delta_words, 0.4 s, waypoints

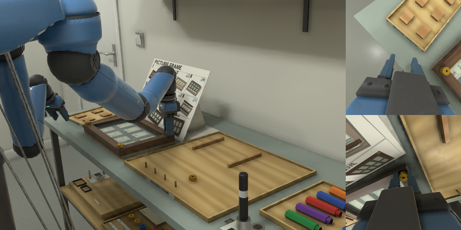R -46 567 1516, 0 100 0, 27 0 -96, 23. L -524 554 1727, 17 82 54, 95 0 -31, 46. Base. Camera 1470, -2 31 95, 100 5 0

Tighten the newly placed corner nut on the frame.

R near 1 cw 3 close 23 L right 1 B500500500
